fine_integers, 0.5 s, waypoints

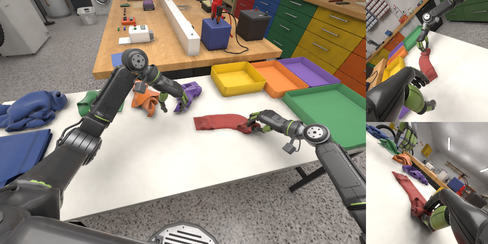R 572 -191 27, 31 36 -88, 57 67 47, 5, tips 16 38 123, 20 58 125, 4 59 125, -12 54 122, -28 56 110. L 515 137 123, 0 0 -100, -29 96 0, 45, tips 15 -17 125, 21 -76 125, 4 -77 125, -13 -78 122, -27 -80 109. Base. Head 11 49. Camera 99 15 546, 64 13 -76, 20 -98 0
57242,-19130,2726,10013,27107,6814,546,1556,3796,12266,2039,5770,12452,383,5913,12452,-1234,5438,12215,-2758,5596,10957,51497,13750,12347,4625,-31038,-11,4506,1494,-1670,12462,2080,-7647,12540,409,-7705,12540,-1263,-7772,12193,-2740,-7958,10919,0,0,0,1998,8554

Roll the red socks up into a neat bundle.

57934,-17917,5706,8796,28775,3898,0,1676,4609,11986,2039,5070,12252,399,5648,12352,-1228,5458,12195,-2751,5593,10958,51502,13754,12351,4625,-31038,-17,4497,1489,-1663,12460,2079,-7611,12538,406,-7696,12543,-1267,-7800,12190,-2728,-8025,10917,0,0,0,1998,8554
